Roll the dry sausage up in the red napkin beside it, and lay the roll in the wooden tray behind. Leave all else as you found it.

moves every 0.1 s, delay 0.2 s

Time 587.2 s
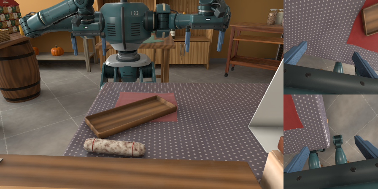C525 R441553474500600500400500500110e374525496 L555545451500600500400500501110e588522511

hold
B501502503
B503509511
B506517522
B509524532
B511529537
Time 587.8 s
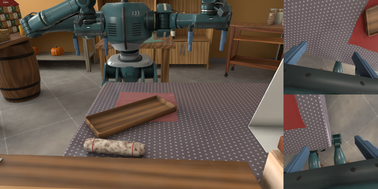C525 R445553473500600500400501498110e376525494 L560545452501600500400501499110e591522512

B511530538
B510529536
B508524531
B506517523
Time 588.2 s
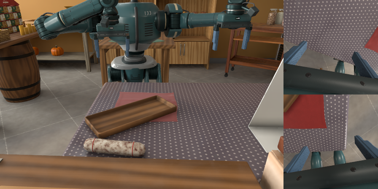C525 R470553466500600500401500487110e397525480 L586545458500600500401500488110e608522520

B503509512
B503504507
B506508512
B511517524
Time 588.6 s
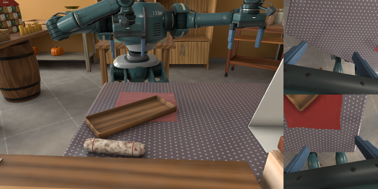C525 R483553464500600500402500481110e413525472 L600545463500600500402500482110e620522528

B515525534
B517529540
B517530541
B515526536
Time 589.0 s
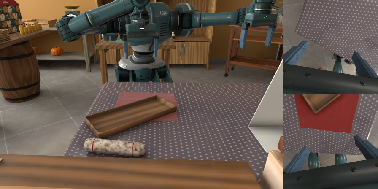C525 R499553460500600500404500474110e426525464 L616545468500600500403500474110e629522533

B513521529
B507511516
hold
hold
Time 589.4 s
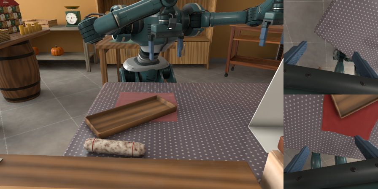C525 R522553457500600500407500464110e450525453 L637546477500600500406500465110e645522544

hold
hold
hold
hold
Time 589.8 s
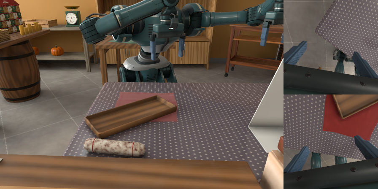C525 R522553457500600500407500464110e452525452 L637545477500600500406500465110e646522545

hold
R491504481498513498460e484492504
R482509463497526496500e467483509
R477511454497531495500e467490510
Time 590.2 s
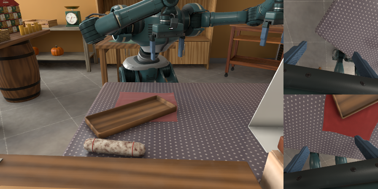C525 R522553456500600500406500466110e452525452 L637545477500600500406500465110e646522545

R478511453497531496500
R478512454496530496500
R478512454496530496500
R478512455496530496500
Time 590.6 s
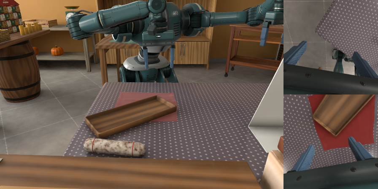C525 R512558436505600494401506512077e439522456 L637545477500600500406500465110e646522545

R478512455496531496500
R479510455496531496500
R479510455496530496500
R478511455495530496500
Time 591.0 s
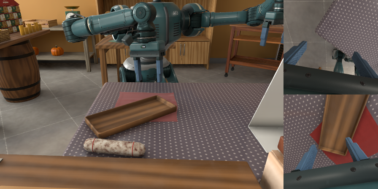C525 R502563416507599485417514555070e433525458 L637545477500600500406500465110e646522545

R478511455495530496500
R478511454496530496500
R478512454496531496500
R478511456496530496500
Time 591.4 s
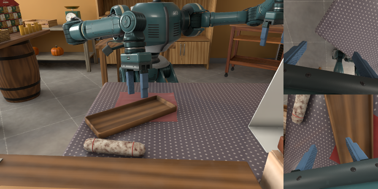C525 R492568396504597477451522585070e434527458 L637545477500600500406500465110e646522545

R478511457496530496500
R478511455495531496500
R480510458496528496500
R488506475497517497500
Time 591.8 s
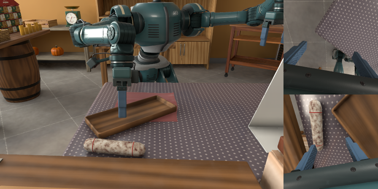C525 R481573377498596472497528596070e440529455 L637545477500600500406500465110e646522545

hold
R501500499
hold
R501502499
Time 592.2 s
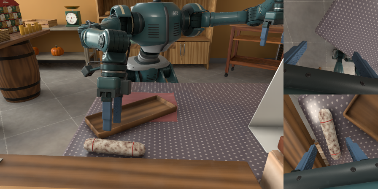C525 R477575368495595469518531593070e449530453 L637545477500600500406500465110e646522545

R503512496
R504523493500499501500
R503526493500498501500
R501524494500498500484
